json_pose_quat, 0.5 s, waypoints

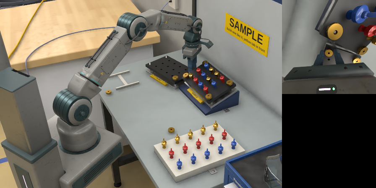R 705 -127 863, -1 0 -100, -99 -13 1, 32. Base. Camera -667 -939 1782, 64 53 -55, 60 -80 -7
{"arm": {"position": [0.705, -0.127, 0.863], "rotation": [0.002, 0.751, -0.660, -0.003], "gripper": 0.032}, "base": [0.000, 0.000, 0.000]}

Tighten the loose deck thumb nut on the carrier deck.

{"arm": {"position": [0.705, -0.128, 0.862], "rotation": [0.002, 0.992, -0.129, -0.005]}}
